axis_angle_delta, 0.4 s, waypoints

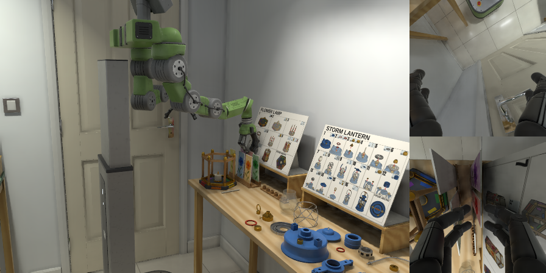R 632 47 983, 14 0 -99, 99 -1 14, 24, tips 18 -20 147, 18 20 146, -18 20 147, -18 -20 147. L 399 524 1095, 0 0 -100, -85 53 0, 126, tips 18 96 131, 18 -96 133, -18 -97 133, -18 96 132. Base. Camera -366 -1543 1431, 41 89 -20, 91 -41 2

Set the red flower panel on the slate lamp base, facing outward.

right position: -0.1 -0.1 -1.5; rotation: 0.17 -0.99 -0.01 0.5; gripper: 2.5; thumb: 0.0 0.0 0.0; index: 0.0 0.1 0.0; middle: 0.0 0.0 0.0; ring: 0.0 0.0 0.0
left position: 0.0 0.0 0.0; gripper: 12.6; index: 0.0 -0.1 -0.1; middle: 0.0 0.0 0.0; ring: 0.0 0.0 0.0
base: 0.0 0.0 0.0
